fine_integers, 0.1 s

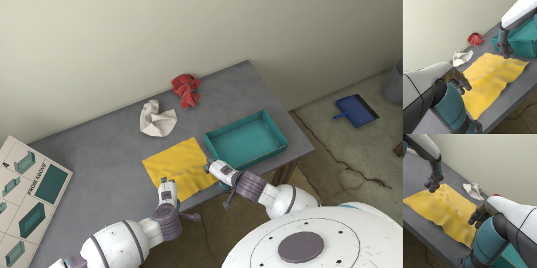R 551 -138 795, 19 3 -98, 98 10 19, 78, tips 21 9 153, 30 107 155, 6 107 154. L 568 52 799, 15 -5 -99, -94 31 -15, 78, tips 21 -9 153, 30 -107 155, 6 -107 154. Base. Camera 112 144 2007, 46 -24 -85, -51 -86 -4
55132,-13801,79454,20130,22398,2273,7757,2120,908,15297,2984,10694,15453,554,10716,15424,56824,5202,79911,-17865,24681,-1946,7795,2127,-892,15315,3002,-10724,15452,553,-10729,15450,0,0,0

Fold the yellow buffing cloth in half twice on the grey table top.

54892,-13794,78093,20724,21845,2023,8067,2119,711,15296,2982,10771,15452,556,10747,15426,55136,5565,78402,-18653,23859,-2057,8034,2130,-800,15314,3001,-10807,15451,555,-10756,15452,-5,-8,2
